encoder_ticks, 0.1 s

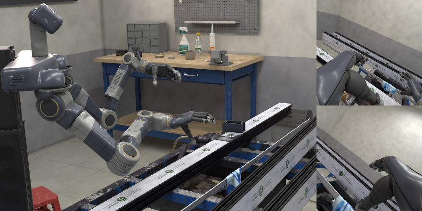R joints 19 52 -80 89 -32 -76 81, 643 -65 964, 73 -15 -67, 66 -14 74, 96, tips 15 -12 123, 21 102 125, 4 106 126, -13 107 122, -28 104 102. L joints 31 50 1 91 65 -93 26, 559 239 1127, 17 -85 -50, -98 -9 -18, 96, tips 15 12 123, 21 -106 124, 4 -106 125, -13 -107 122, -28 -104 102. Torso joints 537. Camera 180 -1829 1520, 15 96 -24, 98 -17 -4
2264,2638,1142,3059,1686,1179,2973,96,15,-12,123,21,102,125,4,106,126,-13,107,122,-28,104,102,2400,2622,2054,3088,2793,991,2341,96,15,12,123,21,-106,124,4,-106,125,-13,-107,122,-28,-104,102,537

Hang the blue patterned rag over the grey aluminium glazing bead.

done
